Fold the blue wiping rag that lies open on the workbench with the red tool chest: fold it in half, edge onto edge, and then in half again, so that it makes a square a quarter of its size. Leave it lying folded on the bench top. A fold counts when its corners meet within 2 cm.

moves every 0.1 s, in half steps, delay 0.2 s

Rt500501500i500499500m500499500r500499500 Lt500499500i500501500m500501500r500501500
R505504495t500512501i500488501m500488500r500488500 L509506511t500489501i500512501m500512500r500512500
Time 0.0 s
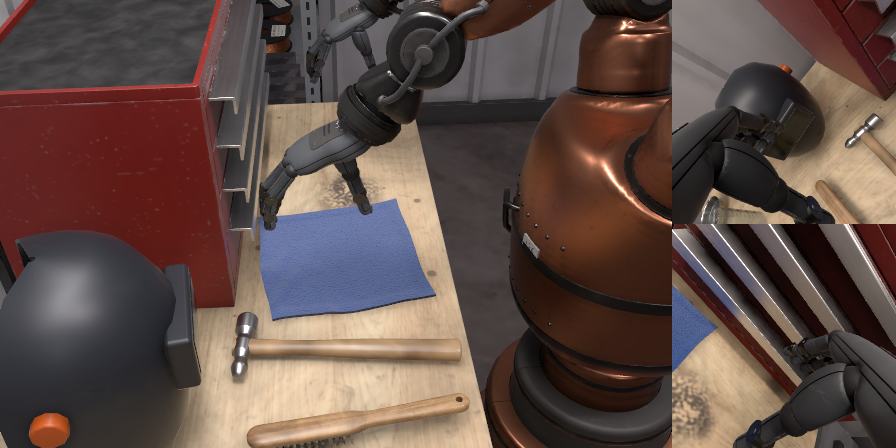C538 R497628509500600500400500501081t513490603i518589604m503590605r489590602e570524527 L486613399500600500600500499080t513510603i518411604m503411605r489410602e575524393

R514512486500498500500t500512501i500486501 L523514527500498500500t500488501i500514501r500512500
R519518480500496500500t500514500i500487500m500488500r500489500 L532520538500496500500t500486500i500513500m500512500r500511500
R519518480t500502500i500501500m500499500r500494500 L533522540t500498500i500501500m500501500r500506500
R518518482500498500500t500512500i500494500m500496500r500493500 L532524538500498500500t500488500i500506500m500504500r500507500
R517520480500496502500t500504500i500496500m500495500 L532528538500496500500t500496500i500503500m500505500
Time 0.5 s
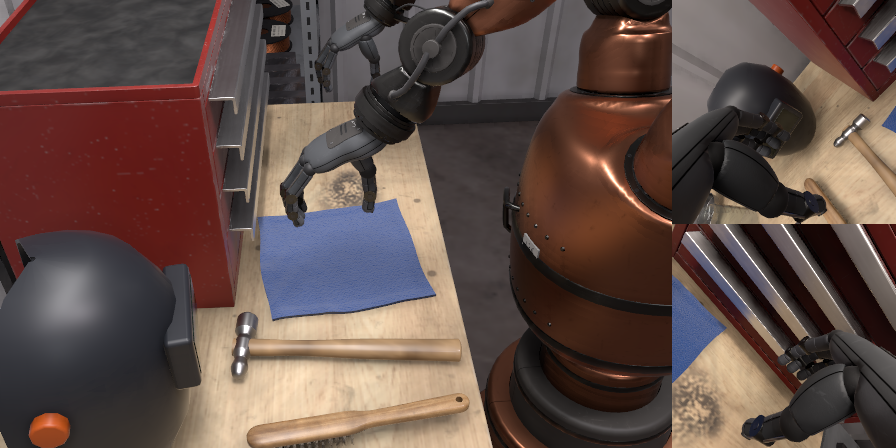C538 R501632505500600500400500499060t513504604i518576606m503577605r490575602e568525528 L493618407500600501600500501060t513497604i518425605m503423605r490425602e576522400

R519524478500496502500i500496500m500495500 L535530543500496500500m500505500
R521528478500496500500t500504500i500498500m500499500 L536532549498496502500t500496500i500503500m500502500
R523532479500494500500t500499500i500499500m500498500 L538536549498496502500t500501500i500501500m500502500e489510638
R523538475500494500500 L544546554500494502500e487526637
R524544471500494500500i500501500 L547560558500494500500i500499500e485540637
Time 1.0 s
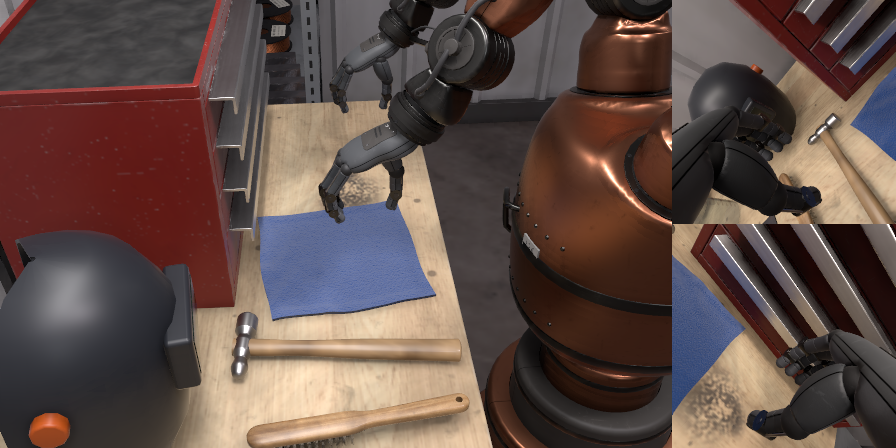C538 R506639500499600500400499495048t513510605i518570605m503572605r490571602e563529529 L502626418499600500600501505048t513490605i518431605m503428605r490429602e573521430

R523550473498494500500 L548568556500494500500t500501500
R521554478498494500500 L544574554500494500500
R519554480500494502500 L540580549500494500500
R516554482500494502500e450556512 L537586543500494500500e486590603
R514554484500494500500e453562521 L532586536500496502500
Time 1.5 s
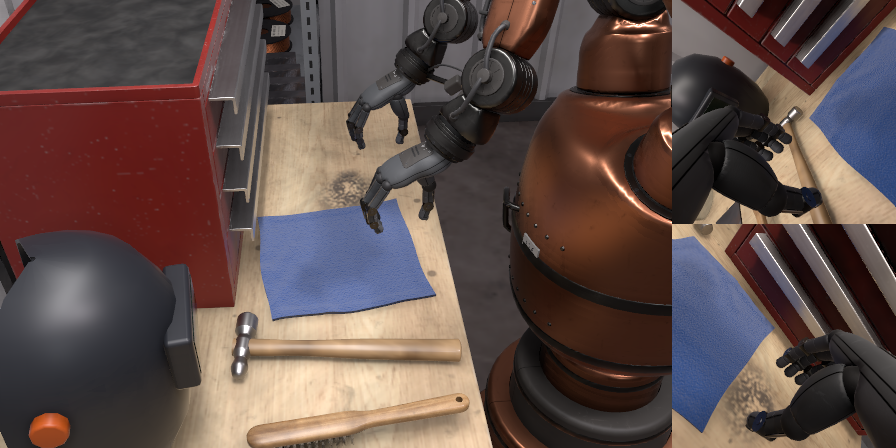C538 R511653493499600500401499489050t513508604i518571605m503571605r490571602e550539529 L515645433499600500599501511050t513492605i518430605m504429605r490429602e569536464

R509550489500496500500e459562521 L525580529500496502500
R507542493500496500500 L518566520500496500500
R505532495 L511552511
R502516496 L507530505
hold
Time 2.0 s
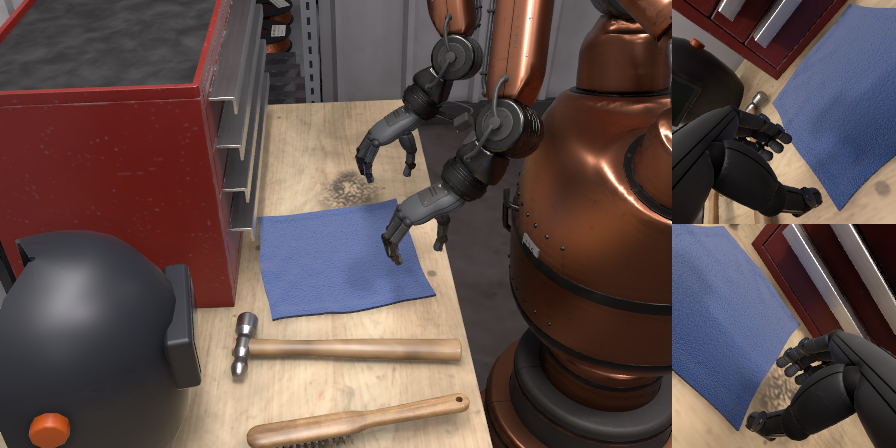C538 R514666490499600500401499485050t513508604i518571605m503571605r490571602e540554533 L521666440498600499599502515050t513492605i518430605m504429605r490429602e566559482

hold
L500498500500498500500
hold
hold
R500524502 L498522500
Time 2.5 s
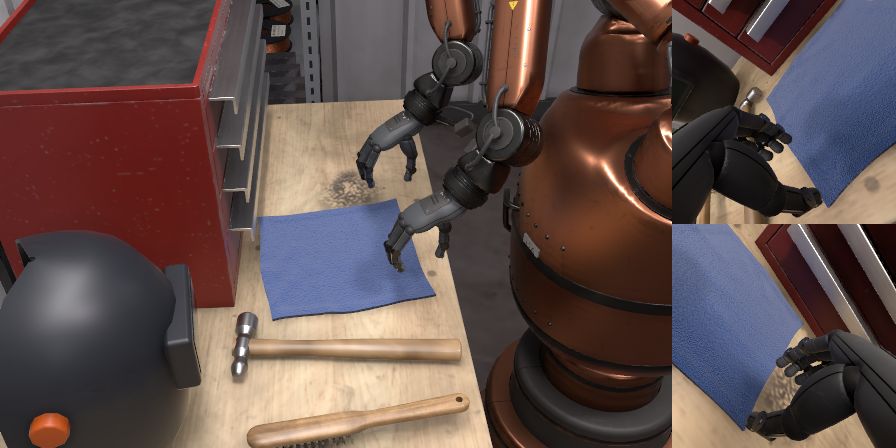C538 R514666490499600500401499485050t513508604i518571605m503571605r490571602e540554533 L521666440498600499599502515050t513492605i518430605m504429605r490429602e566560482

R498546502 L498546502
R496556502 L498556502
R496552502e479568524 L498552502e486560512
R500540500e489566537 L502540498e491550509
R502524500e498550536 L502526500e494530503
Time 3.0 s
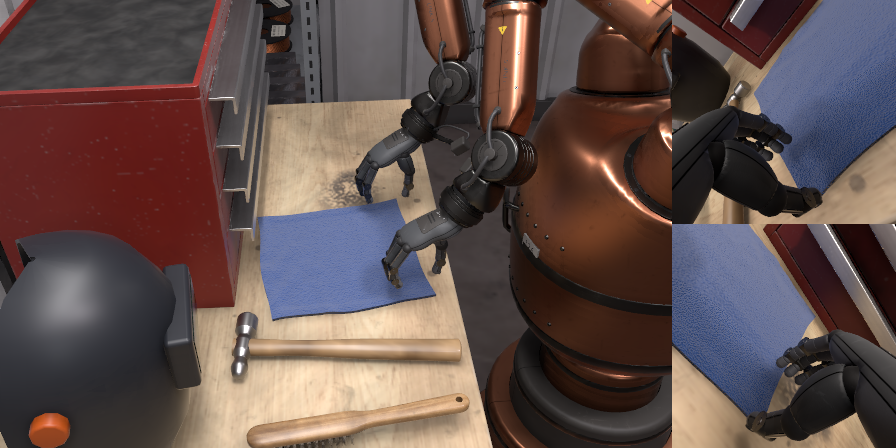C538 R513678490499600500401499485050t513508604i518571605m503571605r490571602e535567536 L520677440498600499599502515050t513492605i518430605m504429605r490429602e562572485

R502512500 L500512500e498518502
hold
R500504500500500500500
R500504500i500499500
L502504500i500499500
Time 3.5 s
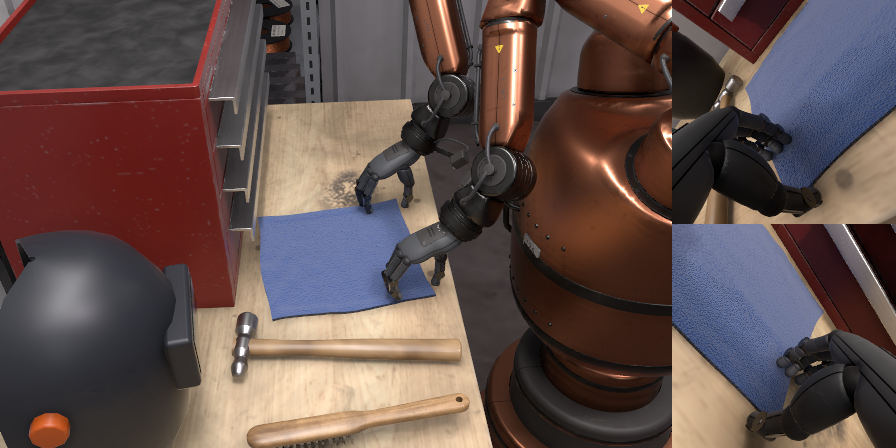C538 R513680490497600500401497485050t513508604i517571605m503570605r490571602e534574540 L520680440498600499599503516049t513492605i517430605m503430605r490429602e562576486

Rt500505500i500495500m500495500r500495500 Lt500495500i500505500m500505500r500505500
hold
Rt500505500i500495500m500495500r500495500 Lt500495500r500505500
Rt500504500i500495500m500495500r500495500 Lt500495500i500505500m500505500r500505500
Rt500504500i500495500r500495500 Li500505500r500505500
Rt500504500i500495500m500495500r500495500 Lt500496500i500505500m500504500r500505500
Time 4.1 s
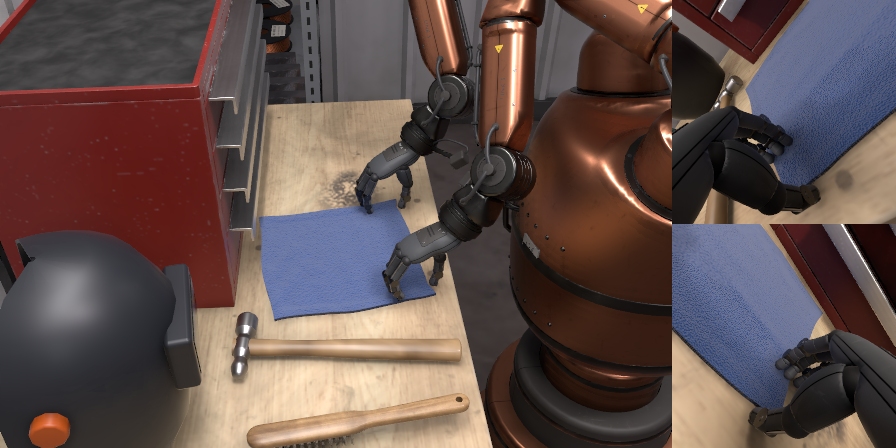C538 R513680490497600500401497485041t513513605i517567605m503567605r490566602e534574540 L520680440497600500599503516043t513489605i517433605m503433605r490434602e562576486

Rt500504500i500495500m500496500r500495500 Lt500496500i500505500m500504500r500505500
Rt500504500i500495500m500496500r500495500 Lt500495500i500505500m500504501r500505500
Rt500504500i500494500m500496501r500495500 Lt500495500i500505500m500504501r500505500
Rt500504500i500494500m500496501r500495500 Lt500495500i500505500m500505500r500505500
Rt500504500i500494500m500495500r500495500 Lt500495500i500506500m500505500r500505500
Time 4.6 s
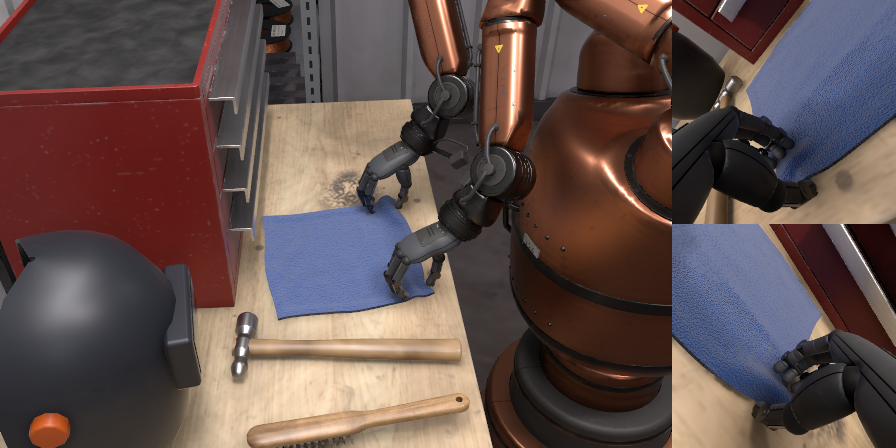C538 R513680490497600500401497485031t513519605i517563606m503561605r490558602e534574540 L520680440497600500599503516033t513483605i517438605m503438605r490442602e562576486

Rt500505500i500494500m500495500r500495500 Lt500495500i500506500m500505500r500505500
Rt500505500i500493500m500495500r500494500 Lt500495500i500506500m500505500r500505500
Rt500505500i500493500m500495500r500494500 Lt500495500i500507500m500505500r500505500
Rt499505500i500492499m500495500r500494500 Lt500495500i500507500m500505500r500506500
Rt499505500i500492499m500495500r500494500 Lt499495499i500508499m500505500r500506500
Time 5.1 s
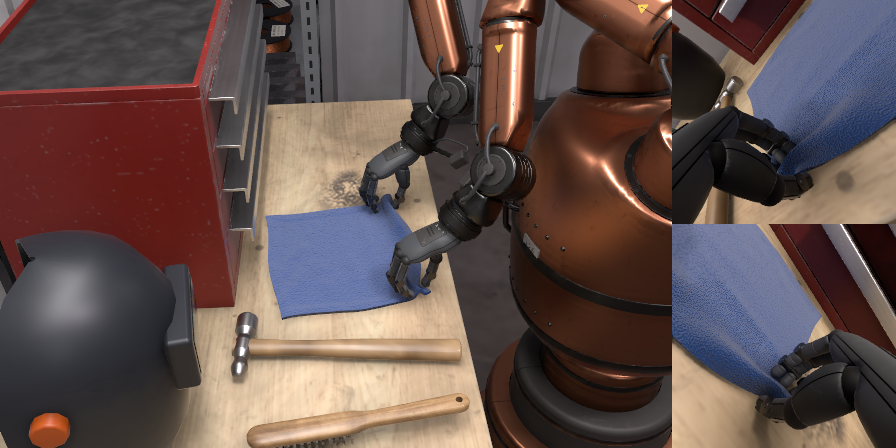C538 R513680490497600500401497485017t513525605i517556606m503555605r490549602e534573540 L520680440497600500599503516019t513476605i517444606m503445605r490450602e562576486

Rt500505500i500492499m500495500r500494500 Lt499494500i500508499m500505500r500506500
Rt500505500m500495500r500494500 Lt500495500i500502499m500505500r500506500
Rt500506500i500494500m500495500r500495499 Lt500495500m500505500r500506499
Rt500507499i500499499m500495500 Lt500493499m500505500
Rt500508499i500499499m500494500 Lt500492499m500503500
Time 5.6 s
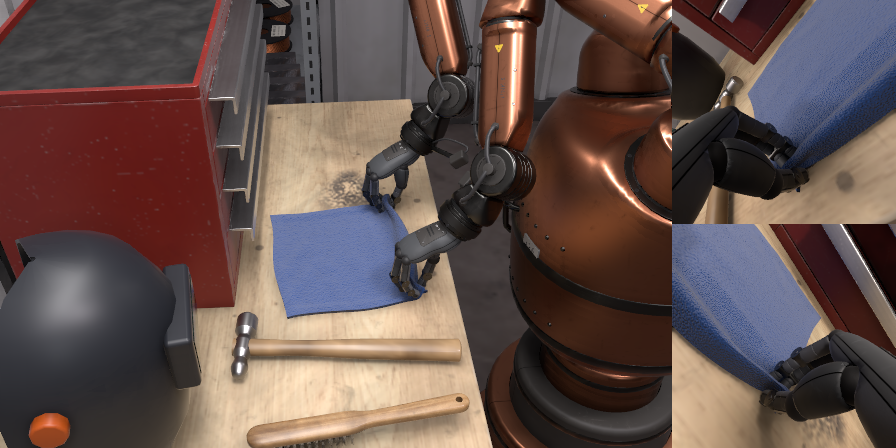C538 R513680490497600500401497485005t513530606i518548606m503547606r489540603e535573540 L520680440497600500599503516008t512471605i517450605m503452605r489459603e562576486

Rt500506498i500497498m500499499 Lm500500499
Rt501514495i500489497m500496498r500501500 Lt502487496i500505499m500504499r500497500
Rt502524490i499484495m500493496 Lt503478491i500511496m501507497
Rt503529486i498481493m501491496 L502506498t504472486i500515494m501510496
hold
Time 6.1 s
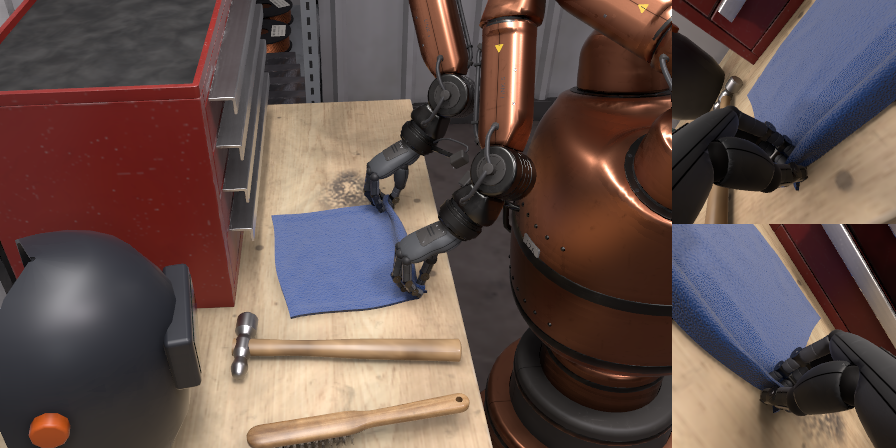C538 R513680490497600500401497485002t513532605i518547606m503547606r489539602e534573540 L520680440498600500599502515003t512467605i517451605m503452605r489459602e562576486

hold
hold
R498486498 L496486500
R492466497 L488464499
R478448495500498498500r500499500 L476446495
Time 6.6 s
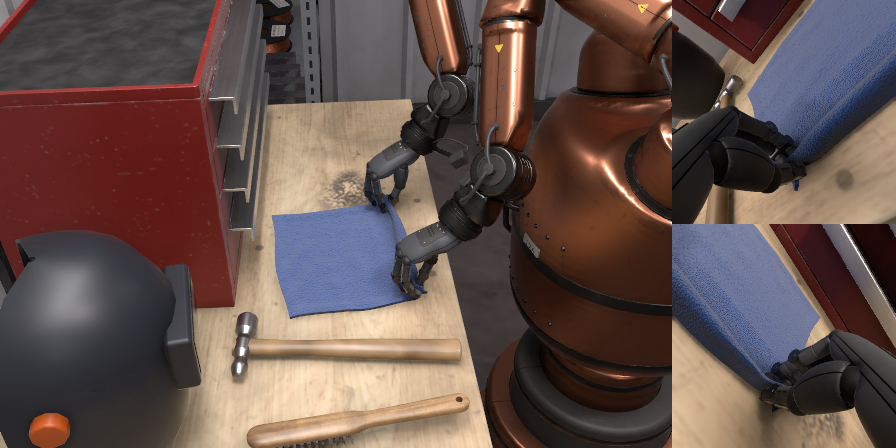C538 R513679490498600500401498485000t514532605i520545606m504546605r489539602e535572540 L520679440498600499599502516002t513466605i519452605m504452605r489458602e562574486

R466438496 L465438494500500498500
R450442494 L450444494e489434458
R439456491 L439456491e483450458
R431474490500500498500 L429474489e471470454
R427490489 L425490489500500498500e463488457
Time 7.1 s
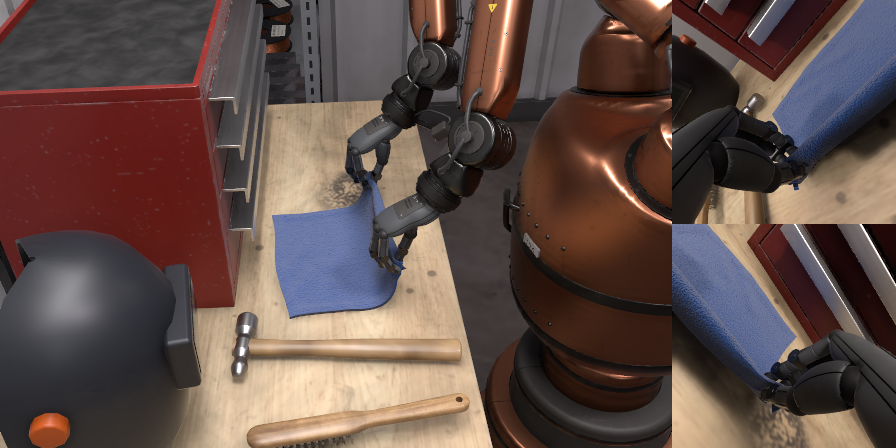C538 R500664488499600500401499485000t514533605i520545606m504546605r489538602e540557537 L507664439499600500599501516001t513466605i519452605m504452606r489458602e559557476

R431508490 L431508490
R440522493 L441522491
R456530497 L456528495
R472526497500500500500 L470526496
R486516496 L486516498
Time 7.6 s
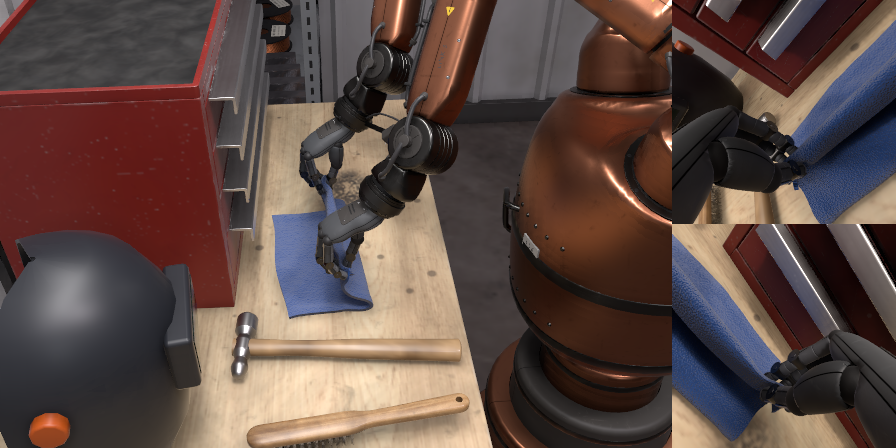C538 R484669486500600500401500485000t514533605i520545606m504546605r489538602e535561531 L490669436500600500599500515001t513466605i519452605m504452606r489458602e549560467

hold
R502500500
hold
hold
hold
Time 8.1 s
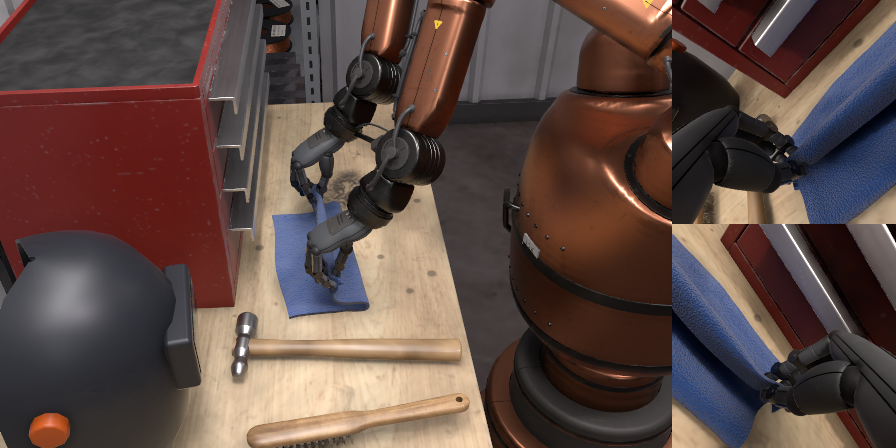C538 R483670486500600500401500485000t514533605i520545606m504546605r489538602e534564530 L489670436500600500599500515001t513466605i519452605m504452606r489458602e547562467

R502502500 L498502500
R504506502 L496506502
R504512502e496508498 L496514502
R502520500 L498520500
R500526500 L498526500
R500528500 L500528500
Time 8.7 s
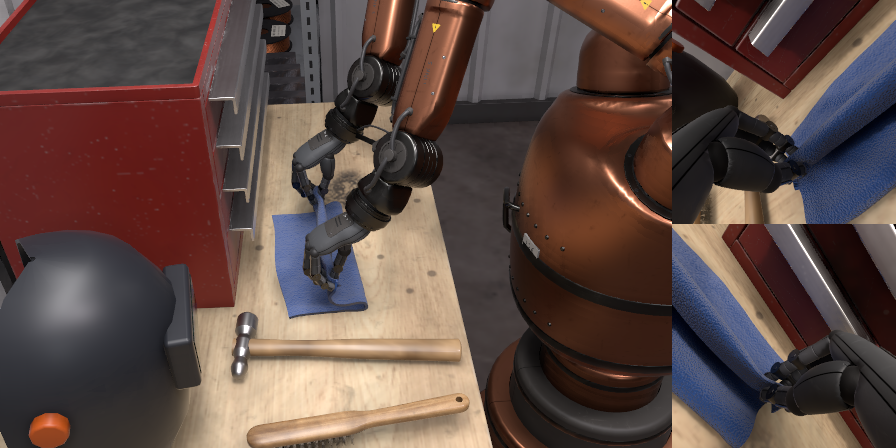C538 R483672486500600500401500485000t514533605i520545606m504546605r489538602e533566530 L488672436500600500599500515001t513466605i519452605m504452606r489458602e546565467

R500518500 L502518500
L500506500
hold
hold
Rr500501500 Lt503475487i498512495
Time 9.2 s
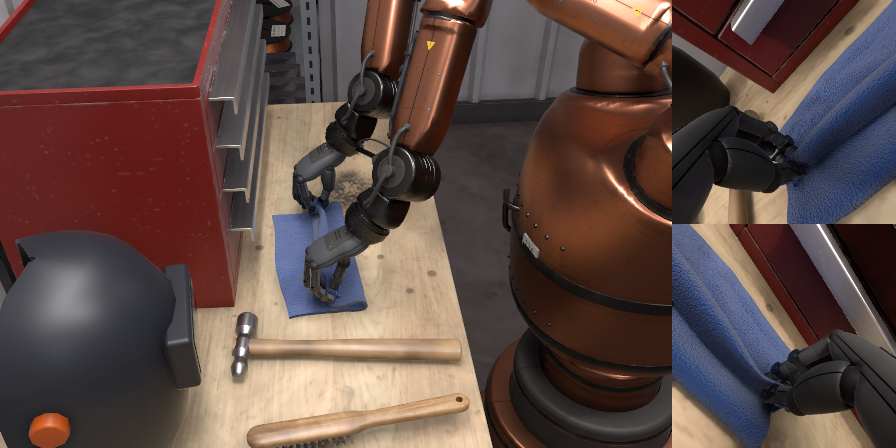C538 R483677486500600500401500485000t514533605i520545606m504546605r489538602e532570531 L488677436500600500599500516001t513466605i519452605m504452606r489458602e545569468

Rt501519492i497491496m499498498r499506501 Lt502484492i498506497m500504497r500496500
R500500500t499500498i498504499m499507500r499512501 Lt500501498i499495500m499495499r500487501
Rt499487499i498515500m500511500r500519501 Lt500514500i499488501m499488500r500484501
Rt499484499i498515499m500513500r500514500 Lt500516500i500487501m500488500r501489499
Rt500486500i498513499m500510500r501507499 Lt500515501i500490501r500492499
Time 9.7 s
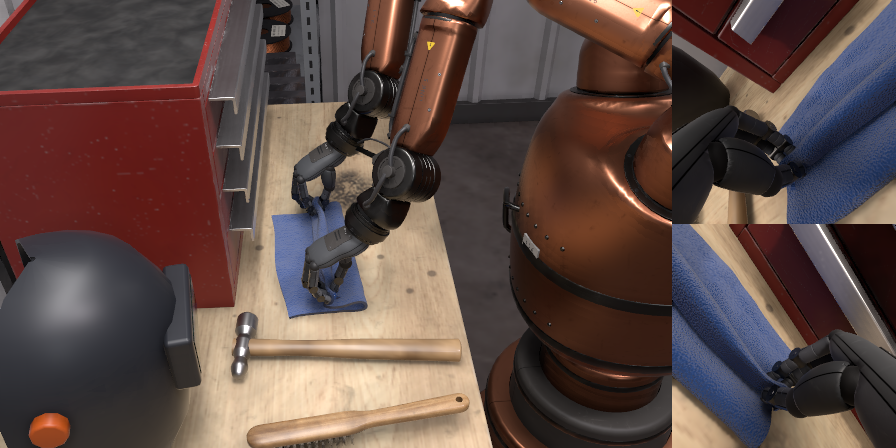C538 R483677486500600500401500485015t513527604i519554606m503554605r489553603e532570531 L488677436500600500599500516016t513473604i518444605m503444605r489444603e545569468

Rt500494500i499504499m500505500r501505499 Lt500506500i500497500m500497500
Rm500501500
R500498500 L500498500r500499500
R490490499 L490490499
R480480498 L480478496
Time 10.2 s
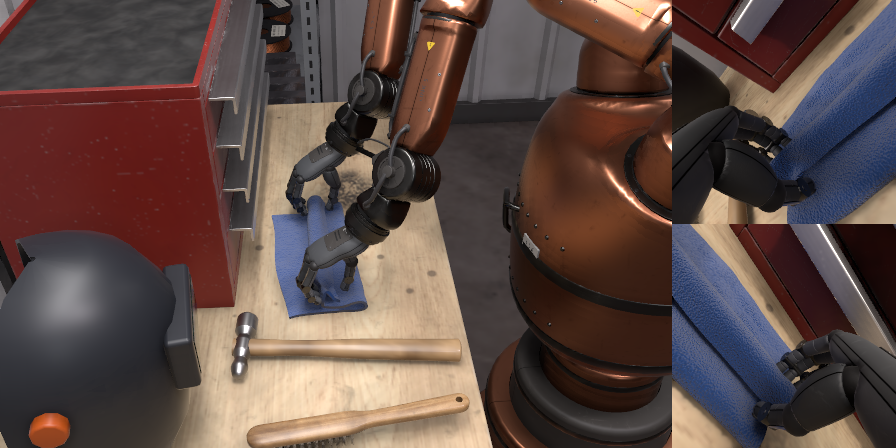C538 R483677486500600500401500485031t513517604i517561605m503561605r490560602e532570531 L488677436500600500599500516031t513483604i518439605m503439605r489439602e545569468

R476462495 L476462495
R480446496 L480450496500504500500t500506500i500494500m500494500r500493500e503456474
R492440503500498500500 L488462497502518500500t500507500i500492500m500493500r500492500e499466474
R504440515 L498480498502534502500m500494500e490482469
R516440532500498500500 L502488498502548504500i500497500e483488460
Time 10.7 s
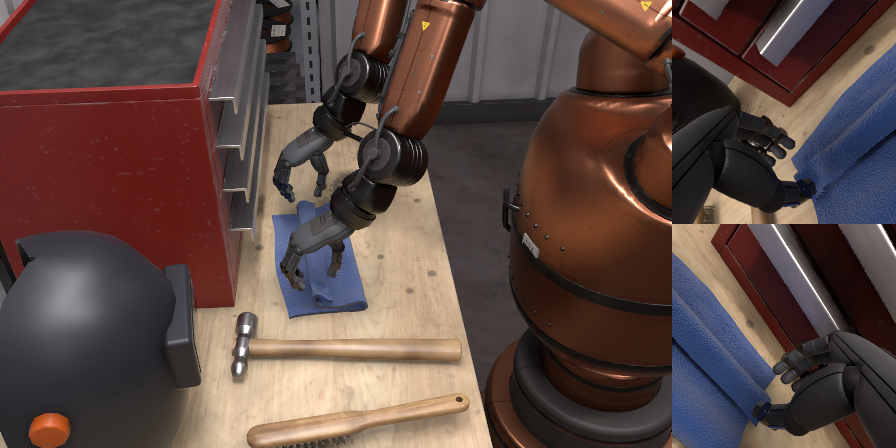C538 R478666486500600500401500484031t513517604i517561605m503561605r490561602e535560528 L483668436500600500600500509040t513487604i518434605m503434605r489433602e544560461

R523440545500496500500 L502488498503556504500e479488453
R529444556500496500500 L502488498504558502500t500501500e478492451
R533452560500496500500 L504488498504558502500
R533458564500496500500 L506492497503558504500
R534460567500496498500 L507496495503558504500
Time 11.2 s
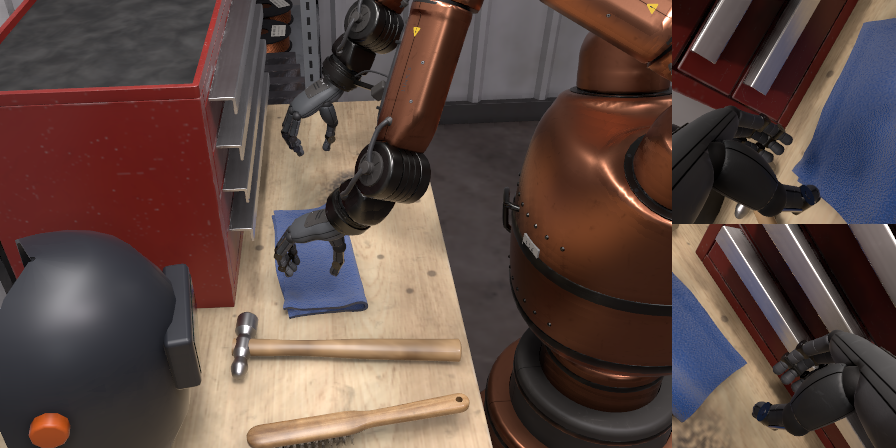C538 R486649500499600500402499481031t513517604i517561605m503561605r490561602e547546536 L484664435497600504589505454045t513490604i518431605m503432605r489431602e539558449

R536464569500496498500 L507504493504558502500e476522465
R536468571500496500500 L507508495504558502500
R536470571500496500500 L504512497502558502500
R536472571500496500500 L502512498503558504500
R536474567500496500500 L502512498503556504500
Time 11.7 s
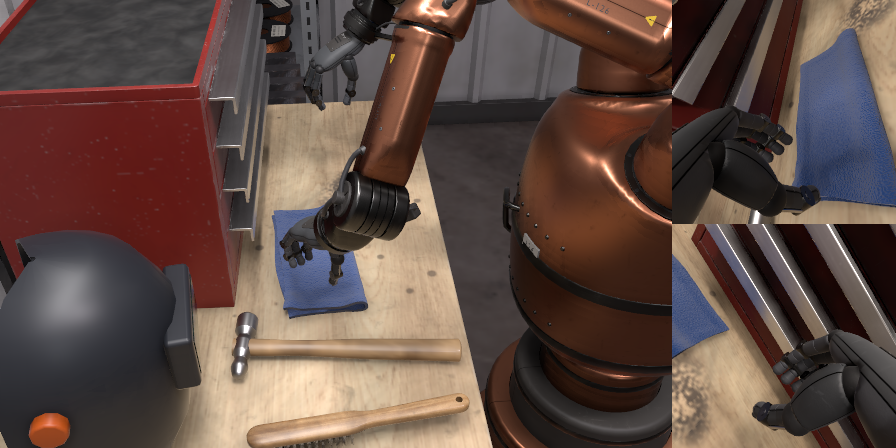C538 R495641518500600500403500477031t513517604i517561605m503561605r490561602e564536546 L485666434497600508555509417046t513490604i518431605m503432605r489431602e533563439

R533478562 L502510498502550502500
R526482551500498498500 L502508498502540502500e487534492
R520488539 L500504500502530502500
R511494522500498500500 L500502500502516500500
hold
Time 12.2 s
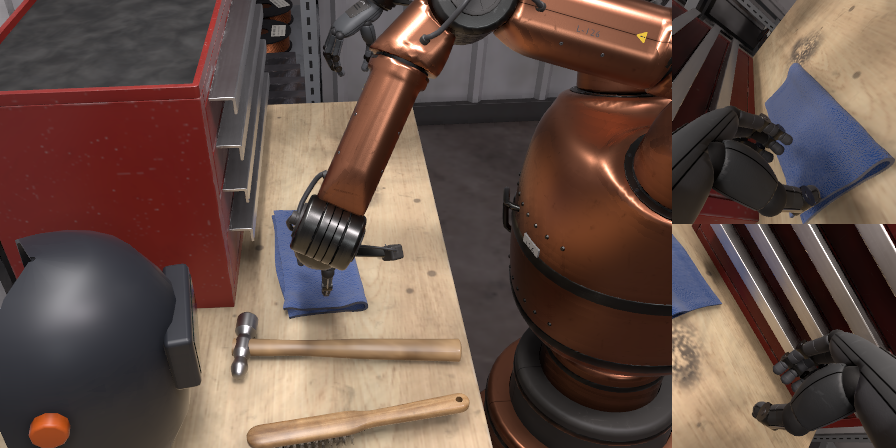C538 R503635533500600500403500475031t513517604i517561605m503561605r490561602e576532550 L485668434498599512515512402046t513490604i518431605m503432605r489431602e529572435

L500500500500500500500
L500500500
L500504500
L501518506
L503536510
L501544508
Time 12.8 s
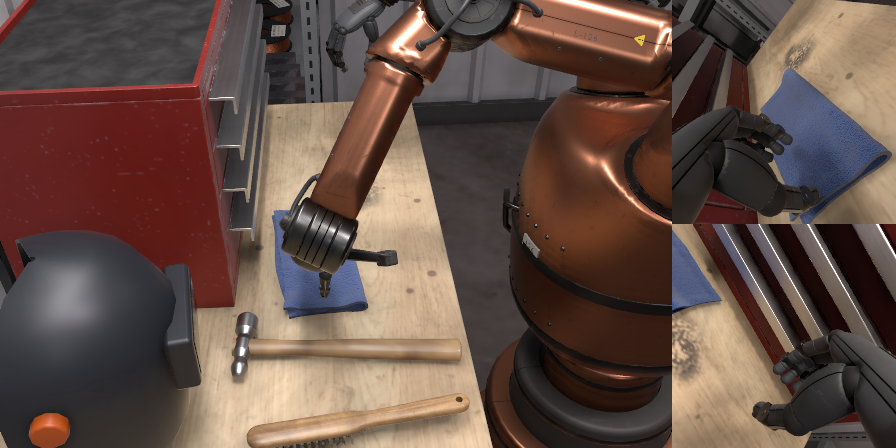C538 R503635534500600500403500474031t513517604i517561605m503561605r490561602e577532551 L485670435499599512513512402046t513490604i518431605m503432605r489431602e528574435

L502544504
L502534502
L502522500
L500510500
hold
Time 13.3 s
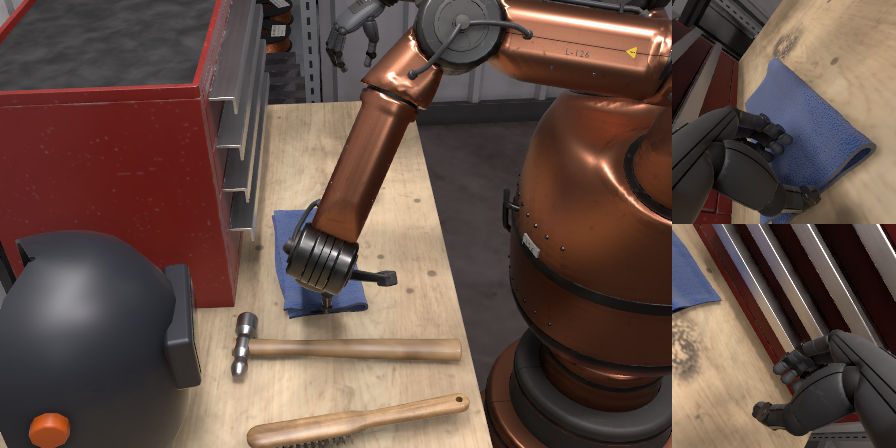C538 R503635534500600500403500474031t513517604i517561605m503561605r490561602e577532551 L486679436498599512513512402045t513489604i518431605m503431605r489431602e526580434

Lt500501501
hold
hold
hold
L502506500t500496500i500505500m500505500r500505500
hold
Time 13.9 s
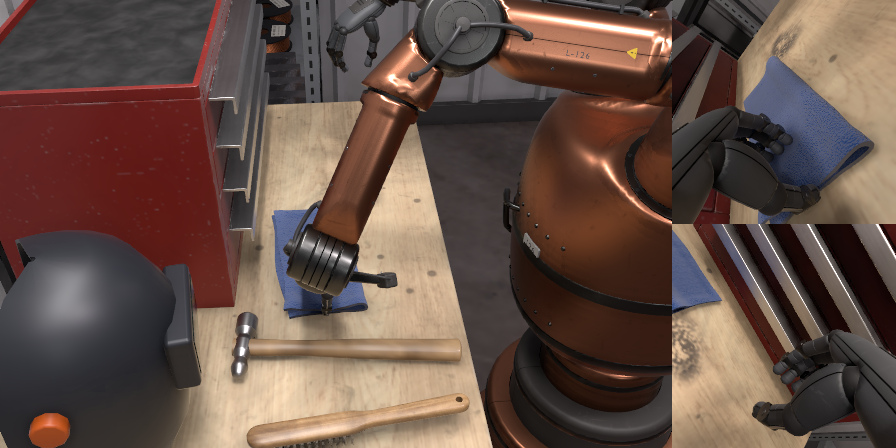C538 R503635534500600500403500474031t513517604i517561605m503561605r490561602e577532551 L486679436498599511513512402045t513489604i518431605m503431605r489431602e526580434

L500506500i500505500m500505500r500505500
Lt500496500i500505500m500505500r500505500
Lt500496500i500505500m500505500r500505500
Lt500496500i500505500m500505500r500505500
Lt500496500i500505500m500505500r500505500
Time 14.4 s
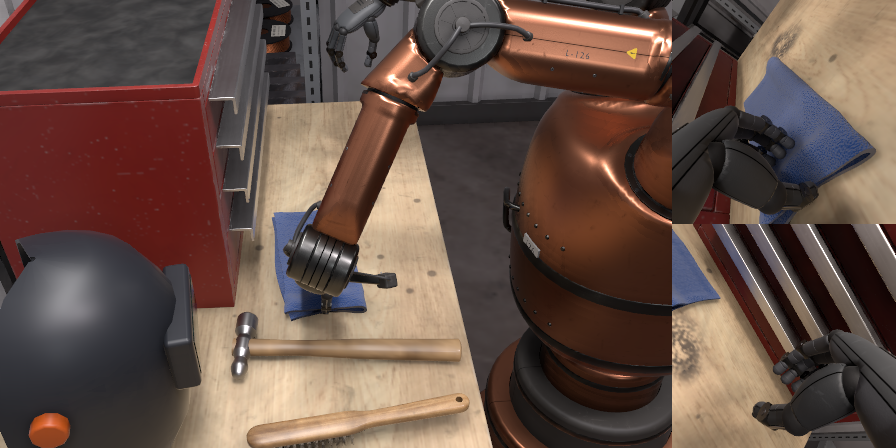C538 R503635534500600500403500474031t513517604i517561605m503561605r490561602e577532551 L485679436498599512513512402034t513485604i518438605m503439605r489439602e526580434

L502504500t500496500i500505500m500505500r500505500
Li500506500m500505500r500505500
Lt500502500i500506500m500505500r500505500
Li500506500m500505500r500505500
Li500507500m500505500r500505500
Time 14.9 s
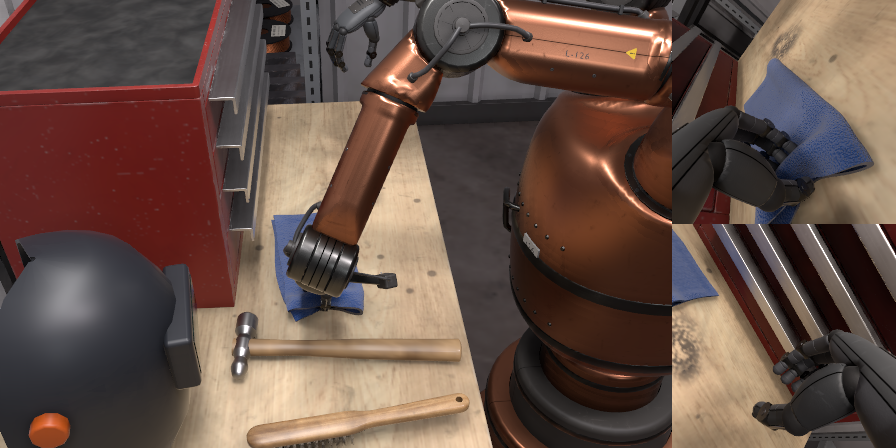C538 R503635534500600500403500474031t513517604i517561605m503561605r490561602e577532551 L485679436498599512513512402024t512482604i518445606m503445605r489446602e526580434

Li500507500m500505500r500505500
Li500508499m500505500r500505500
Li500508499m500505500r500505500
Li500508499m500505500r500506500
Li500507499m500505500r500506500
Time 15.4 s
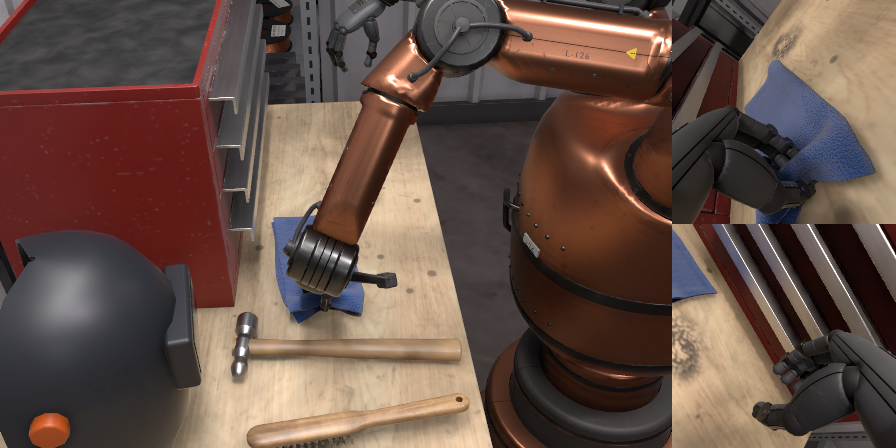C538 R503635534500600500403500474031t513517604i517561605m503561605r490561602e577532551 L485679436498599512513512402017t512484604i518455606m503453605r489455602e526580434

Li500507498m500505500r500506500
Lm500505500
Lm500505500
Lt501486499i499505498m500502499
Lt502476495i498510495m501504497
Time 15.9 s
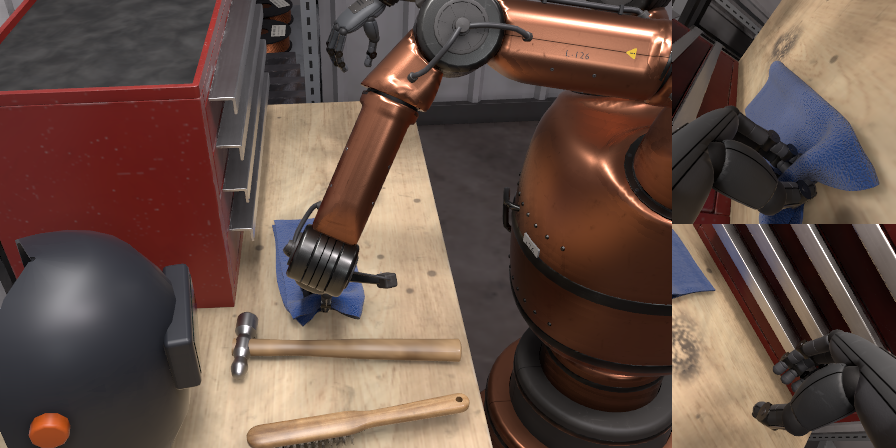C538 R503635534500600500403500474031t513517604i517561605m503561605r490561602e577532551 L485679436498599512513512402012t512485604i518461605m503460605r489461603e526580434

Lt503469491i497514493m501507496
Lt503471490i498515492m501509496
hold
hold
Lt503472490m502509496
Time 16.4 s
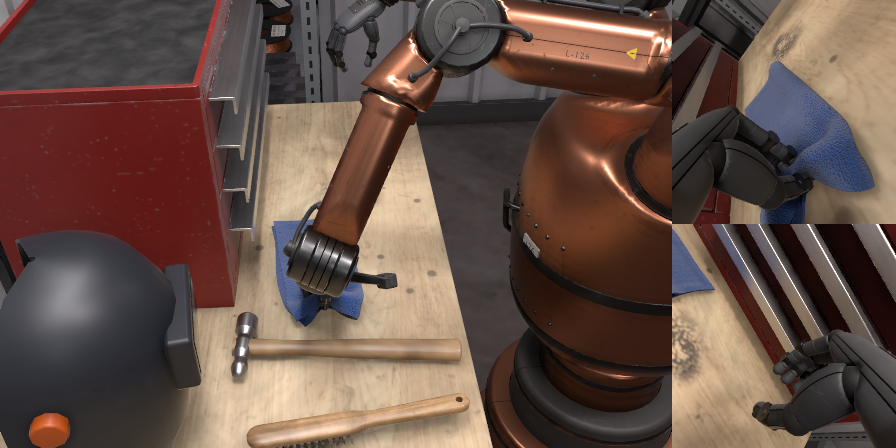C538 R503635534500600500403500474031t513517604i517561605m503561605r490561602e577532551 L486679436498599512513512402005t512479604i517461605m502461605r489462602e526580434

L500502500498500500500
L499488506488498501500
L500474514478496501500
L499462522469496502500
L498458530466496502500
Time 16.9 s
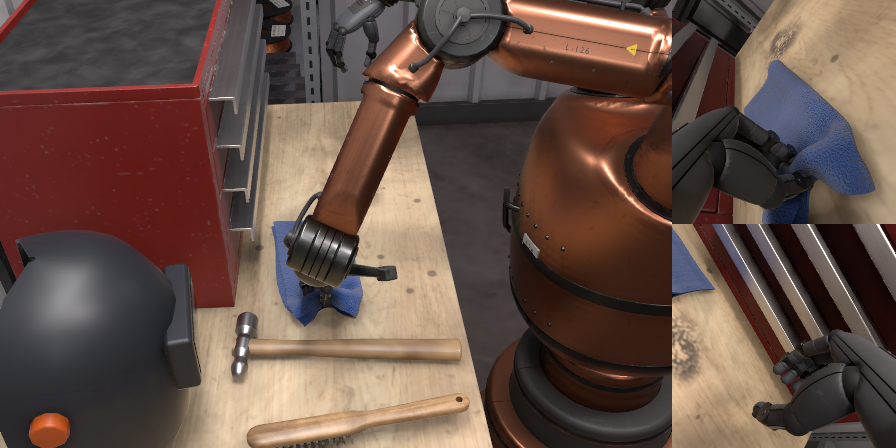C538 R503635534500600500403500474031t513517604i517561605m503561605r490561602e577532551 L485676438497600501515501401005t513478604i517461605m504461606r489462602e528576439

L496460536466496502500e542468584
L493464539466496502500
L495472544465496504500
L494478546465494504500
L494482550466494502500
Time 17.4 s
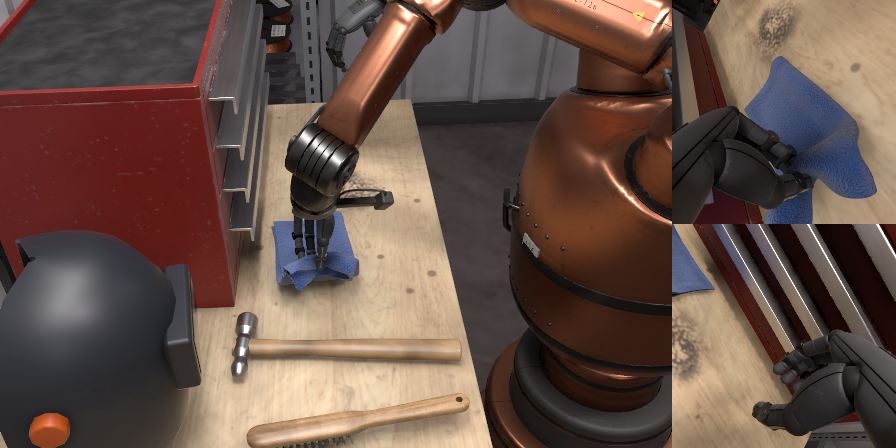C538 R503635534500600500403500474031t513517604i517561605m503561605r490561602e577532551 L484667446496596471518472406005t513479604i517461604m504461606r489462602e540568461

L494488554466496502500
L492494553465496504500
L492500551465496504500
L494506552465496504500
L494512552465494504500
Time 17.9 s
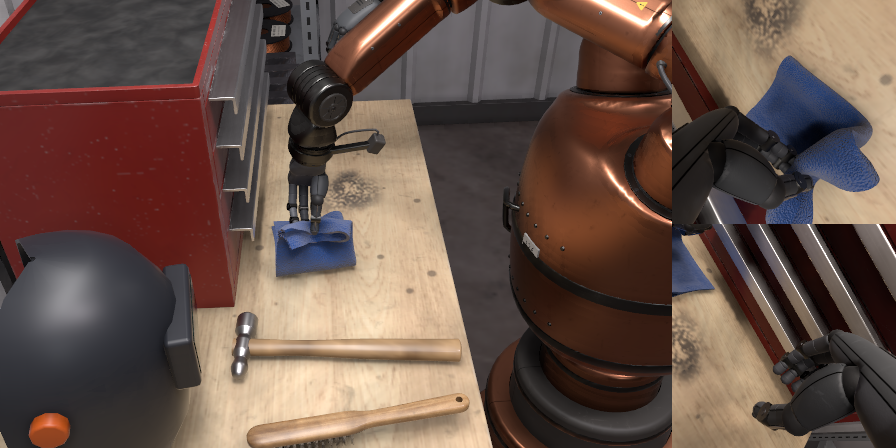C538 R503635534500600500403500474031t513517604i517561605m503561605r490561602e577532551 L482664460495579439524441423005t513479605i517461604m504461606r489462602e552577479

L494516548468494502500
L495520544469496502500
L496522534473496503500
L499522524480496502500t503471489
L501512512488498501500
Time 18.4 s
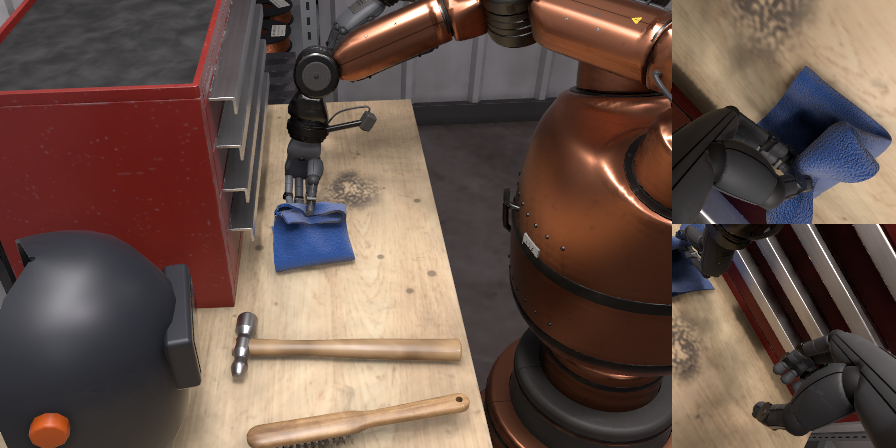C538 R503635534500600500403500474031t513517604i517561605m503561605r490561602e577532551 L480668471497560420528424442005t513479605i517461604m504461606r489462602e557596486

L500504504
hold
hold
hold
hold
hold
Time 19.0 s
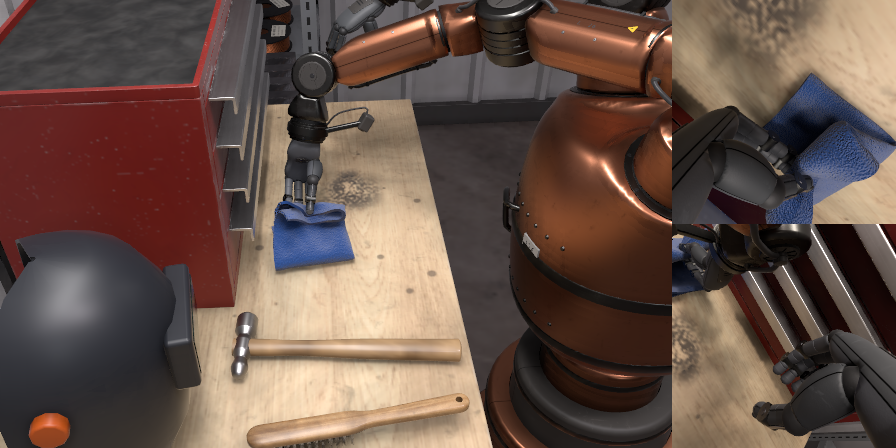C538 R503635534500600500403500474031t513517604i517561605m503561605r490561602e577532551 L480670472497555417529421446005t513479605i517462604m504461606r489462602e557600485

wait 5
L500500498
L501502492
L503506488
L503504492
hold
hold
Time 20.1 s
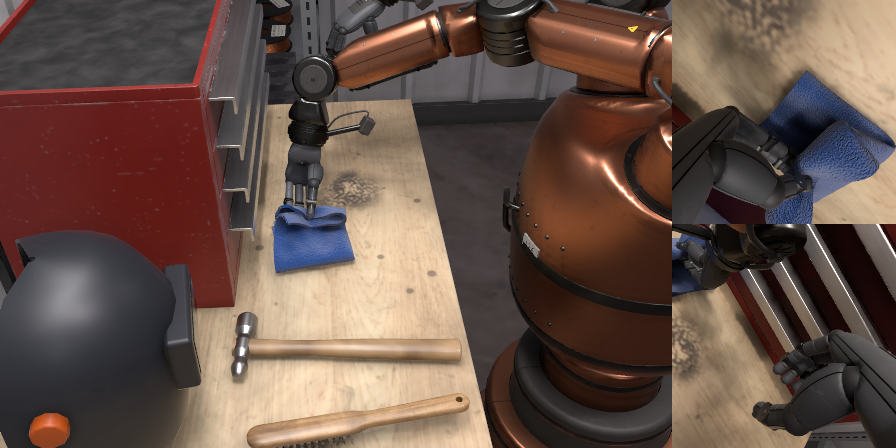C538 R503635534500600500403500474031t513517604i517561605m503561605r490561602e577532551 L481671470497555417529421446005t513479605i517462604m504461606r489462602e557600485

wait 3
Lt503472490
Lt502478494i499507497m500502498r500495500
Lt501490498i500492501m499491499r500489501
Lt500500499i501483502m499480502r499484500
Lt500502500i501481500m500485500r500484501
Lt500505500i501484498m500488499r501491499
Lt500503500i500492498m500496498r501495499
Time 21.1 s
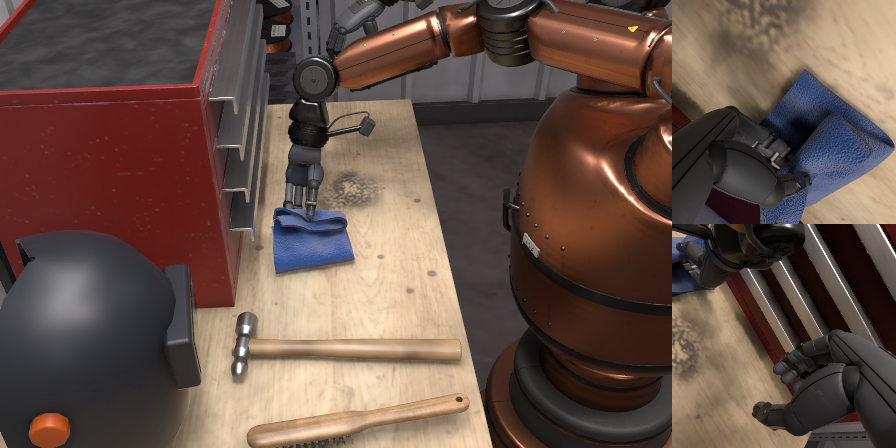C538 R503635534500600500403500474031t513517604i517561605m503561605r490561602e577532551 L481671470497555417529421446022t512478604i518445606m504444606r489444603e557600485

Lt500501500i500499500
L500500502
L498500520506502501500
L495500540512504501500
L494494554520506504500
